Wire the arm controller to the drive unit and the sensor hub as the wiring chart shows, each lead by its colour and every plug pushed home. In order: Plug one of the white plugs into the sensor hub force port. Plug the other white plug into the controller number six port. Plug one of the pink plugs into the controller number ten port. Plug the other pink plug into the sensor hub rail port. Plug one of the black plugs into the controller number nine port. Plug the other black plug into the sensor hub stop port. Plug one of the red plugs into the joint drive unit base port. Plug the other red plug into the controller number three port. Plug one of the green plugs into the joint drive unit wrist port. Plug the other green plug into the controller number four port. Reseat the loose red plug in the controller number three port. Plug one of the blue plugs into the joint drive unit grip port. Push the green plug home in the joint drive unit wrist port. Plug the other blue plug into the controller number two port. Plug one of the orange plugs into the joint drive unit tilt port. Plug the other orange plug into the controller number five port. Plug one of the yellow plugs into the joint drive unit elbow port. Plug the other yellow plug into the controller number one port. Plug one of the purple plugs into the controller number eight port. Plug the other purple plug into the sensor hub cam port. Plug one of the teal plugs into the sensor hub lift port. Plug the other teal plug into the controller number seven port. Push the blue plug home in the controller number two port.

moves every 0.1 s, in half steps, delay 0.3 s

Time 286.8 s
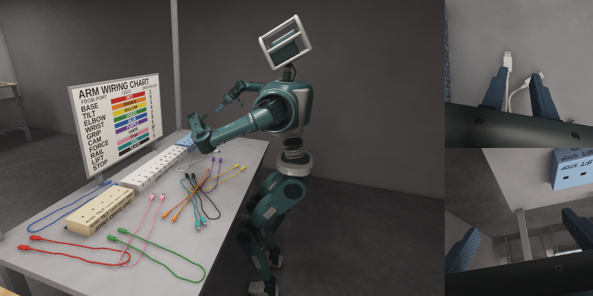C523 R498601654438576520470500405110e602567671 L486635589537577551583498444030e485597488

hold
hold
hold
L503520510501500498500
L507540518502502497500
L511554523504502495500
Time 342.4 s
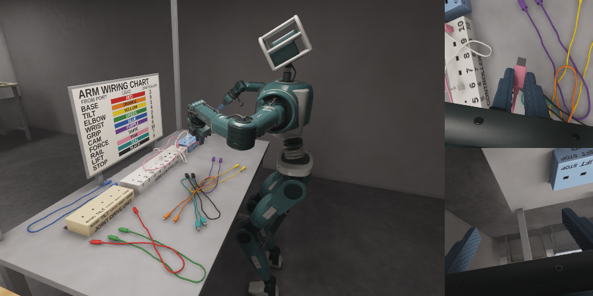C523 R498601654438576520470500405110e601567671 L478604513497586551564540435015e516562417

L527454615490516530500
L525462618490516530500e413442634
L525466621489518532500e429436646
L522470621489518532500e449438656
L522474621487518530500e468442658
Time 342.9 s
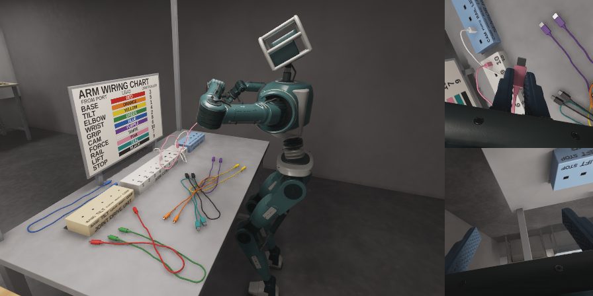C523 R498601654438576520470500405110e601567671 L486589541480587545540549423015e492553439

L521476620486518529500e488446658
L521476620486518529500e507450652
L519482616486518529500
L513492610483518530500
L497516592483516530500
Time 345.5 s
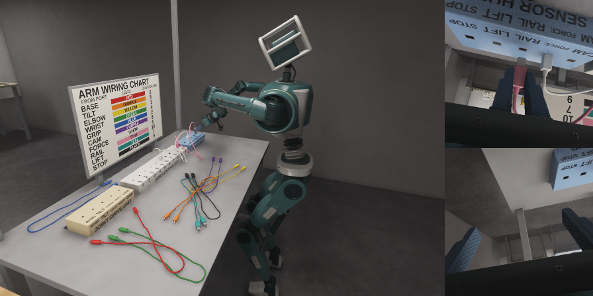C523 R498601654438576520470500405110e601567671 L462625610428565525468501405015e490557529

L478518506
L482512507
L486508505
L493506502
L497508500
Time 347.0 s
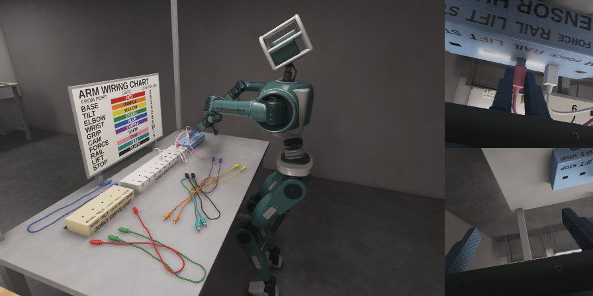C523 R498601654437575520470500405110e601566671 L454633612426563526468501405015e490568530

hold
hold
hold
L496504502500500500500
hold
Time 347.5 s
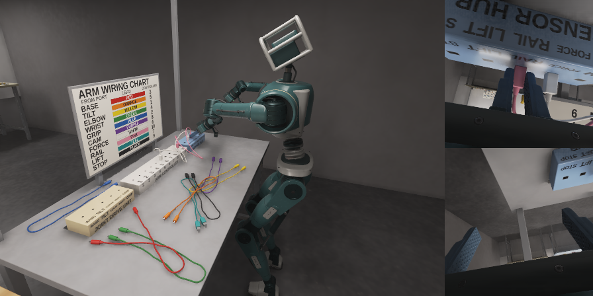C523 R498601654438575520470500405110e601567671 L454636612427563526468501405015e490571529

hold
hold
L500500500
hold
hold
hold
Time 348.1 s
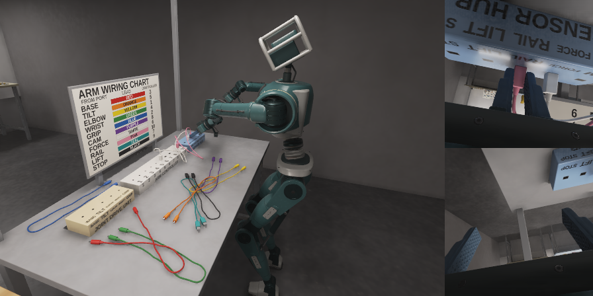C523 R498601654438576520470500405110e601567671 L454636612426563525468501405015e490571529

L500500500500500500515
hold
hold
hold
L503500500498500499500
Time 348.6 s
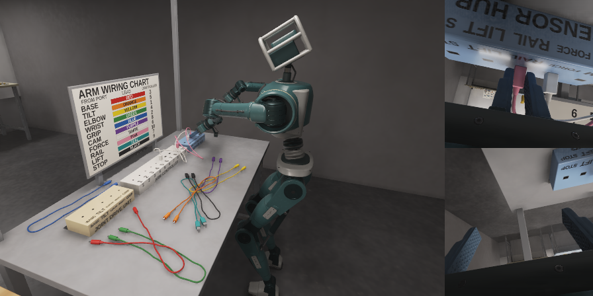C523 R498601654438576520470500405110e601567671 L454636612426563526468501405020e490571529

L509500494498500496500
L520494490501500496500
L532476484502498497500
L544460478506496495500
L554450468514488491500e480466470
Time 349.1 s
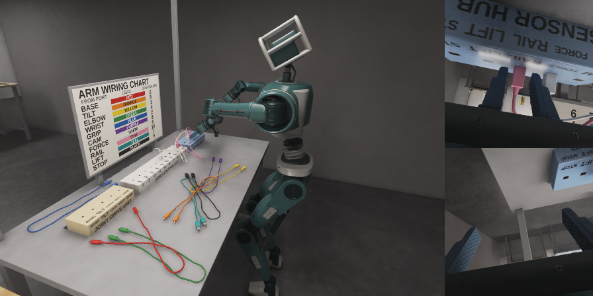C523 R498601654438576520470500405110e601567671 L456635611428564525468501405030e490570529

L555454453522482484500e475470459
L544464433532474477500
L528476411540466470492
L510486396543460465500e461516379
L499492387545456463500e470520369
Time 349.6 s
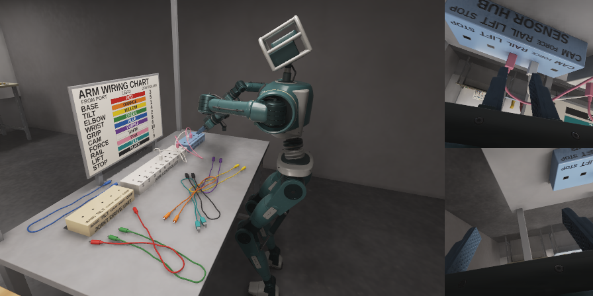C523 R498602654438576520470500405110e601567671 L468625602431567527477515404030e485564522

L493496382546454462500e483528355
L492496380544452461500e496526348
L493498378541452458500e513528345
L495496379541450458500e530524345
L492504380538450459500e545514352
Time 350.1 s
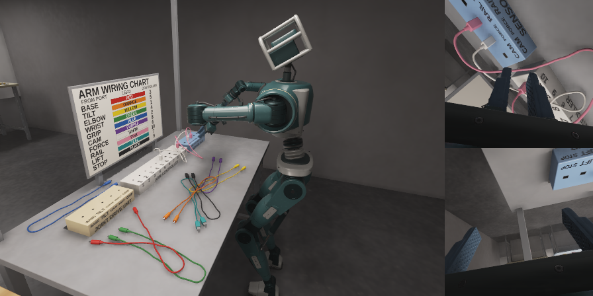C523 R498601654438576520470500405110e602567671 L469621574443576533523552418022e476567490

L491510381535450456500
L489510384533448455500
L487510383531448455500
L487512383529448457500
L489514384528448456500
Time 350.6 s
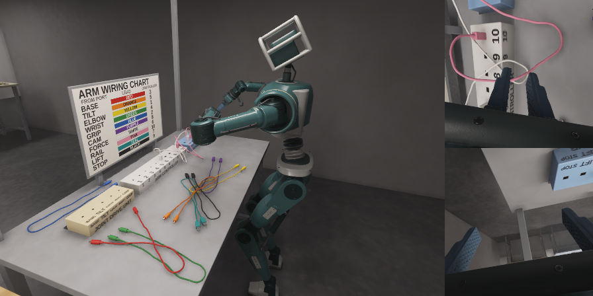C523 R498602654438576520470500405110e602567671 L467622543459583538573555460022e485572451

L487518386525448456500
L487522396521452458500
L490534420516458462500
L492542447514466468500
L493544472509476477500
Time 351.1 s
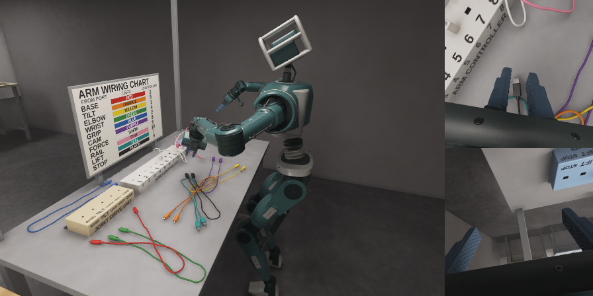C523 R498601654438576520470500405110e602567671 L464625515472586543596527508022e508570423

L495536486505484486500
L500520497500492493500
L501506498
hold
hold
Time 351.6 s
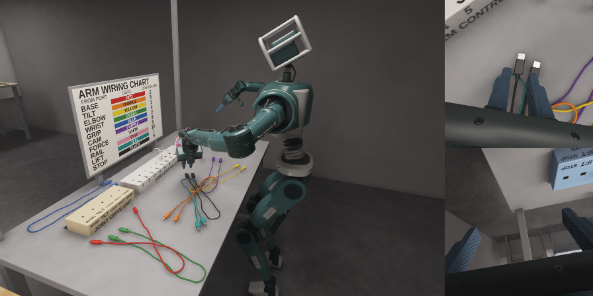C523 R498601654438576520470500405110e601567671 L462635502482587546593500537022e515569418

L499508504519496494506
L498518506540492490500
L498524503550490487500
L496522505550490487500
L495522506548490486500e508524499
L496526512542492487500e501538506
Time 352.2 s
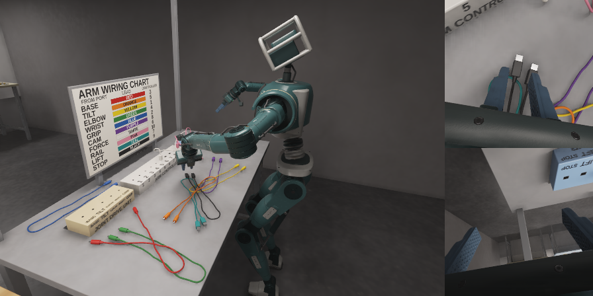C523 R498602654438576520470500405110e601567671 L462636503484583553592493539028e517569418

L498532516536496489500
L497526518522498494500
L498518516508498499472
L500510510
hold
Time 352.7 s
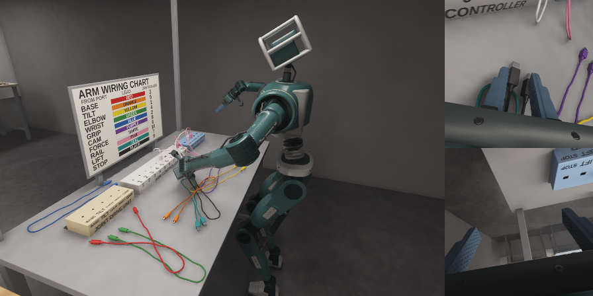C523 R498601654438576520470500405110e601567671 L461644505488555583586464537028e518576418

hold
hold
hold
hold
hold
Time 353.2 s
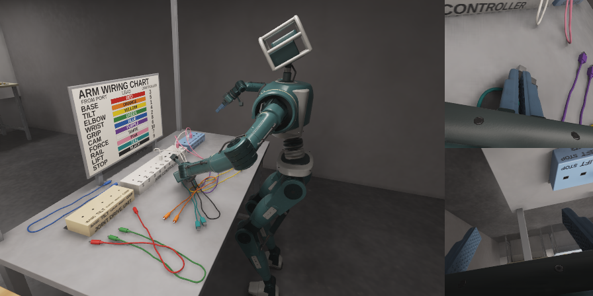C523 R498601654438576520470500405110e601567671 L461646507487552585585463536000e517579419

L500500500500500500500
hold
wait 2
L500500500500500500528
hold
hold
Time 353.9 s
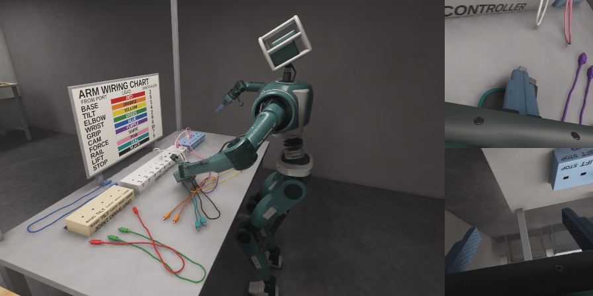C523 R498601654438576520470500405110e601567671 L461646507487551585585463536000e517579419

hold
hold
hold
hold
L503492490498502499500
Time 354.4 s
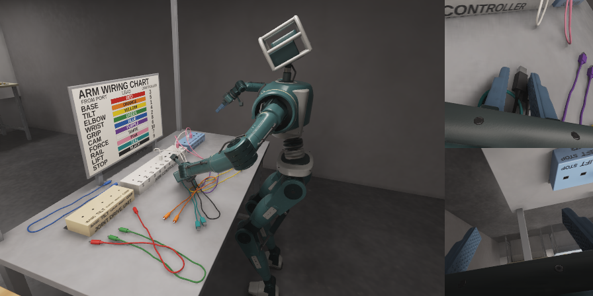C523 R498601654438576520470500405110e601567671 L461646507487551585585463536028e517579419

L505482479
L508468469493502502500
L510458463489502504500
L512454464476506509500
L515456469459510515486
L521470475449512519500
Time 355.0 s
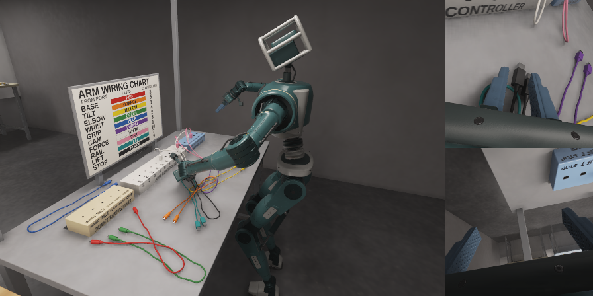C523 R498601654438576520470500405110e601567671 L462642504488553584586464536028e519575417

L523484479446514519500
L521496485452512514500
L513500490463510510500
L506502495479506505500
L502502497493502502500
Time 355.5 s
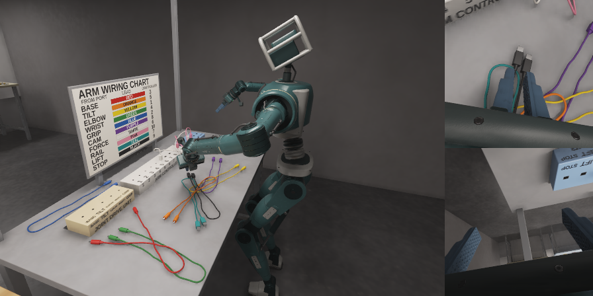C523 R498601654438576520470500405110e601567671 L466633496485577561593489536014e525565413

hold
hold
L497520508500498500500
L492542514498496499500
L490560520498496499500
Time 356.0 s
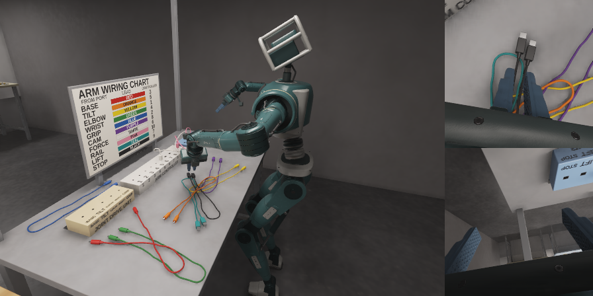C523 R498601654438576520470500405110e601567671 L468633494483586548594500533014e524565413

L490562520500496500500
L494550515
L497532508
L498514503
L499504502
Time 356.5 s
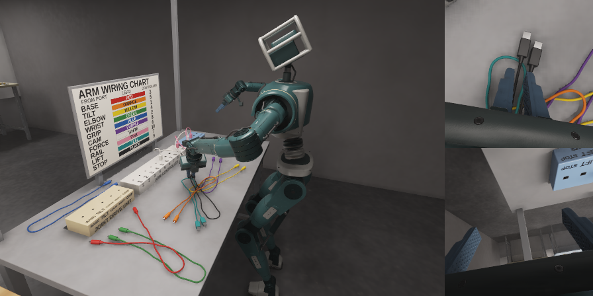C523 R498601654438576520470500405110e601567671 L466644498482587547593500536014e519571416

hold
L500500500500500500486
hold
hold
hold
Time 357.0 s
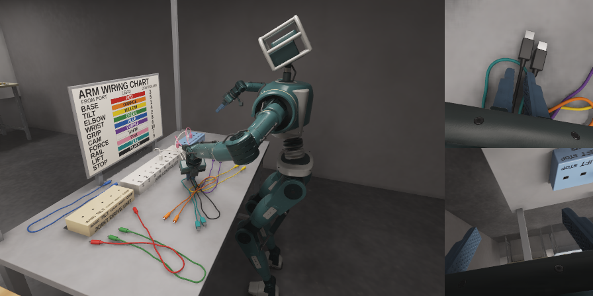C523 R498601654438576520470500405110e601567671 L466648499482586547593500536014e518574417

hold
hold
L493492502
L484486505
L472484511
L464490515
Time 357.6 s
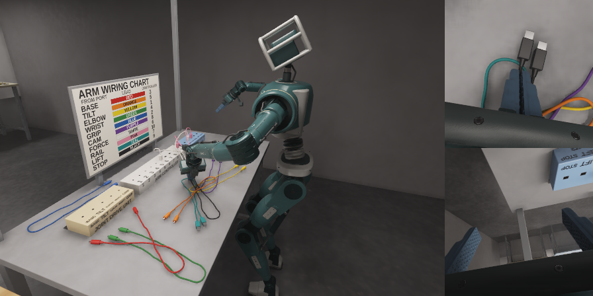C523 R498601654438576520470500405110e601567671 L466648499482586547593500536003e518574417

L462500517
L465510514
L474516511
L484514505
L493510502
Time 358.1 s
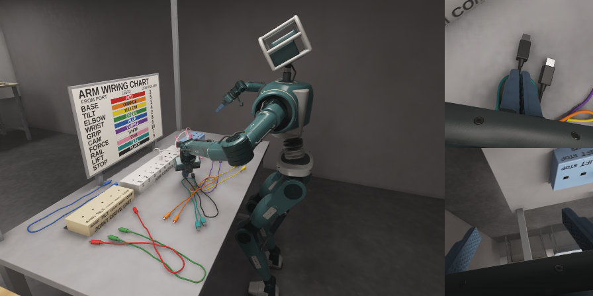C523 R498601654438576520470500405110e601567671 L459646502482586547593499536003e514577420

hold
hold
L500500500
L500500500500500500528
hold
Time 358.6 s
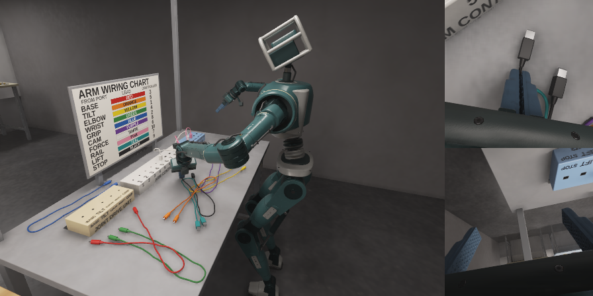C523 R498601654438576520470500405110e601567671 L455649504482586547593500536003e511580423

hold
hold
hold
hold
L501498498
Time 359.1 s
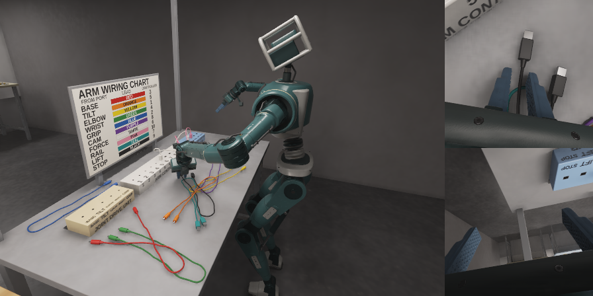C523 R498601654438576520470500405110e601567671 L455649504482586547593500536026e511580423

L502488494
L503474490
L505462486
L505454486
L503448492500502500500
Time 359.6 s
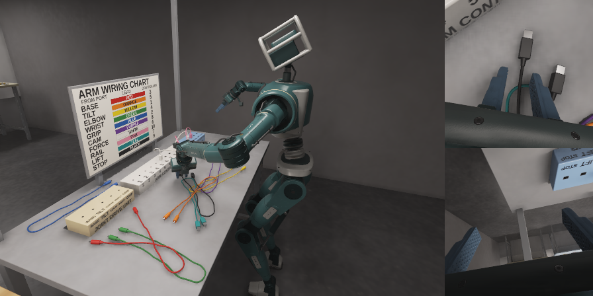C523 R498601654438576520470500405110e601567671 L455647503482586547593500536031e511579422

L498450503502504501500
L492468517504506501500
L487488530504506501500
L488502533504506501500
L491506528504504501500e482510514
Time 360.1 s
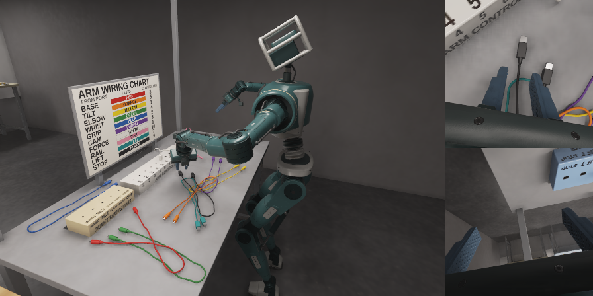C523 R498601654438576520470500405110e601567671 L456635502482586548594500534031e514574420

L496504515e488502509
L500500507500502500500
L500500500
hold
L500504500500498500500
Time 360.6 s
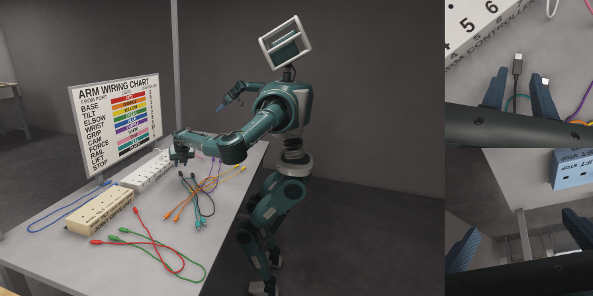C523 R498601654438576520470500405110e601567671 L453635508484584551595499531031e510577423

L500520507500494500500
L498540516500490500500
L495554521500488500500
L495558524501490498500
L497548518501494498500
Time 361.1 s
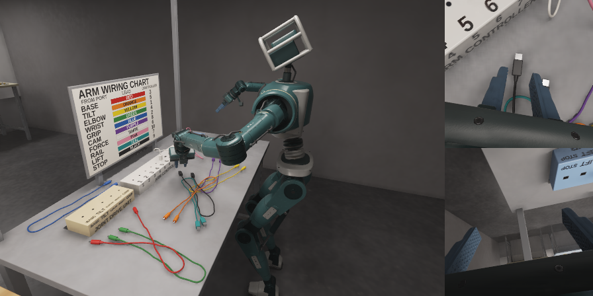C523 R498601654438576520470500405110e601567671 L453638509483585551594499533031e509577423

L497530510
L498514503
hold
hold
L500500500500500500470
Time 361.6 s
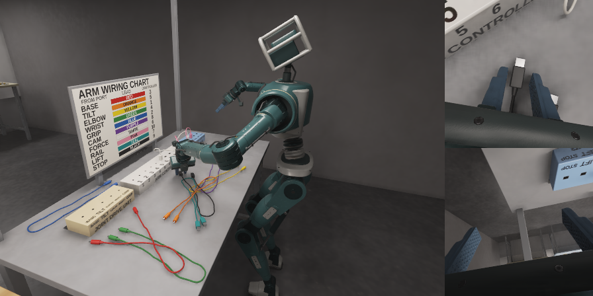C523 R498601654438576520470500405110e601567671 L452649513481584550592498538031e507584428

hold
hold
hold
hold
hold
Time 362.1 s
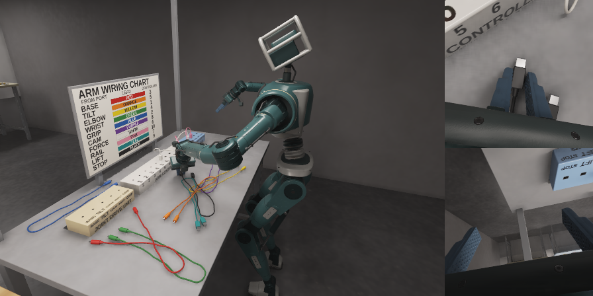C523 R498601654438576520470500405110e601567671 L452649513481584550592498538016e506584428

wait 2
L500498500499500502500
L500486497498502503500
L499470494498504506500
L499456494497508508500
L501452496495514514500
L498448503491524523500
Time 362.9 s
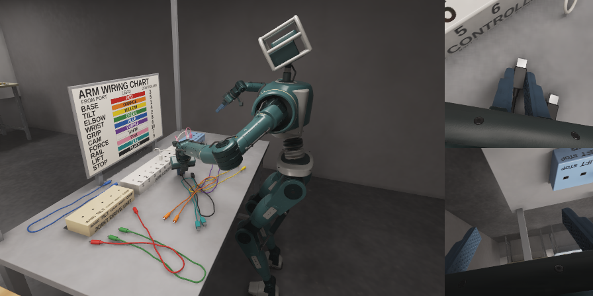C523 R498601654438576520470500405110e601567671 L452649513480585550592499538015e507584427

L496450509486532529500
L492452517481538536500
L492458524478544543500
L491462526474548545500e482494514
L493468527472548544500e481496516
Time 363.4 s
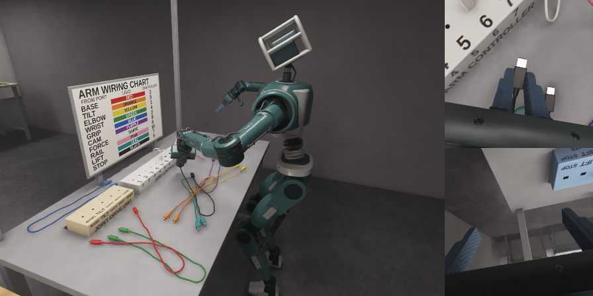C523 R498601654438576520470500405110e601567671 L452636513474584548596517521015e507579425

L490472530471546543500e477496518
L490478530468546543500
L488482533466546542500
L487488535465546541500
L487490538462544541500
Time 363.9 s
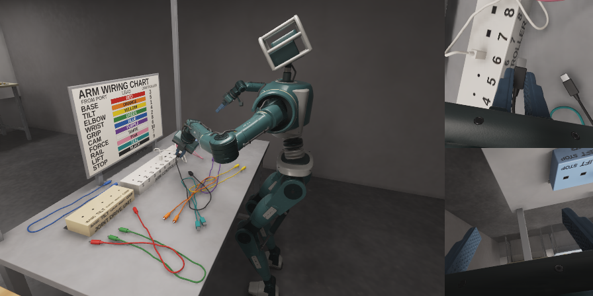C523 R498601654438576520470500405110e601567671 L450627519461582543584550479015e503578429

L487492540462544541500
L488492543460542540500
L486494542457542538500
L488494543455540537500e464496548
L488496546455540537500e465494554
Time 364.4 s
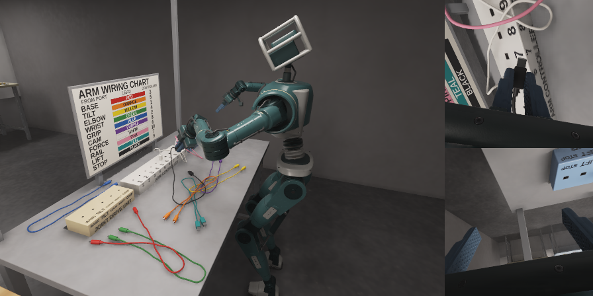C523 R498601654438576520470500405110e601567671 L447623529445576535537560429015e495580437

L491500553457536535500e465498561
L490504560457532531500
L491510566463528527500
L493514567469524522500
L496516556476516515500
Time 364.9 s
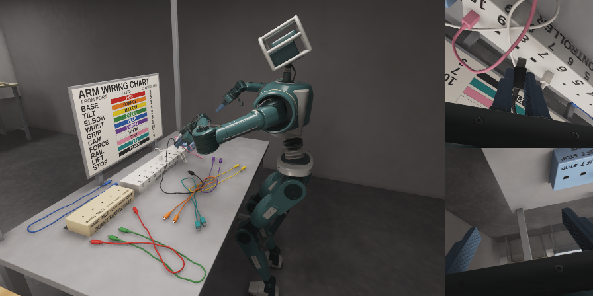C523 R498601654438576520470500405110e601567671 L443622541432568529490531405015e486580451

L496512542484512511500
L498508523491506506500
hold
hold
hold
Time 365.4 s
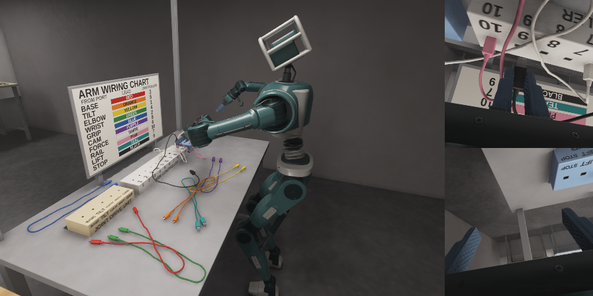C523 R498601654438576520470500405110e601567671 L442626556426562525469502405015e481582468

hold
hold
hold
hold
hold
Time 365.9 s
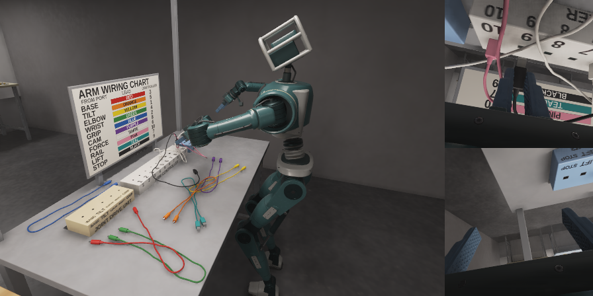C523 R498601654438576520470500405110e601567671 L442626557426562525468500405015e480582469

hold
hold
hold
hold
hold
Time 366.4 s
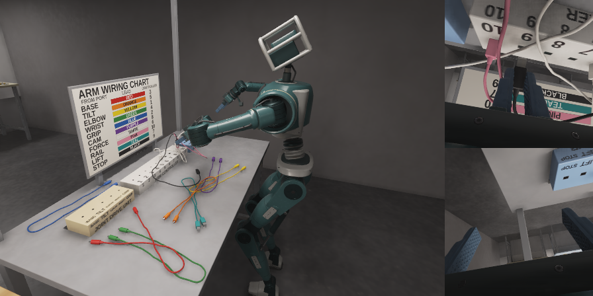C523 R498601654438576520470500405110e601567671 L442626557426562525468500405015e480582469

hold
hold
hold
hold
hold
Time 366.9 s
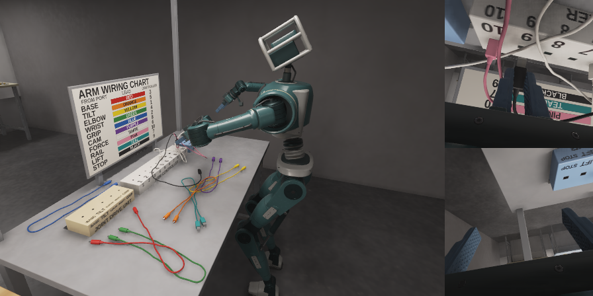C523 R498601654438576520470500405110e601567671 L442626557426562525468500405015e480582469

hold
hold
hold
hold
hold
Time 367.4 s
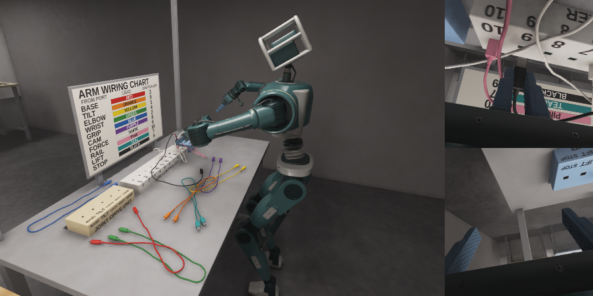C523 R498601654438576520470500405110e601567671 L442626557426562525468500405015e480582469

hold
hold
hold
hold
hold
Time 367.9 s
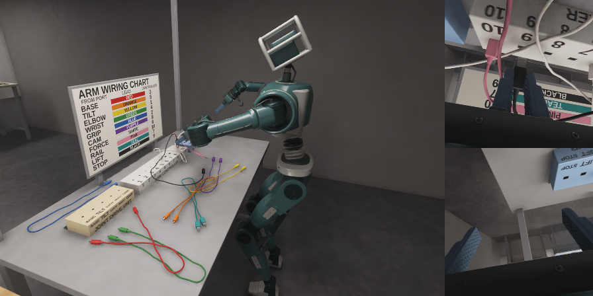C523 R498601654438576520470500405110e601567671 L442626557426562525468500405015e480582469

hold
hold
hold
hold
hold
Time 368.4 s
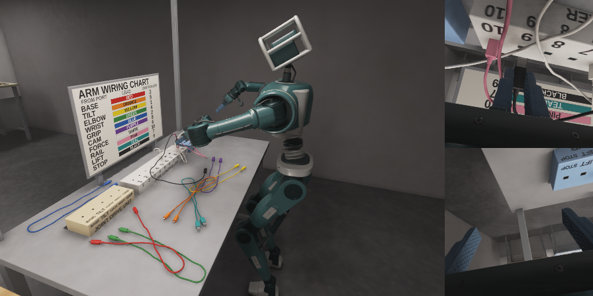C523 R498601654438576520470500405110e601567671 L442626557426562525468500405015e480582469

hold
hold
hold
hold
hold
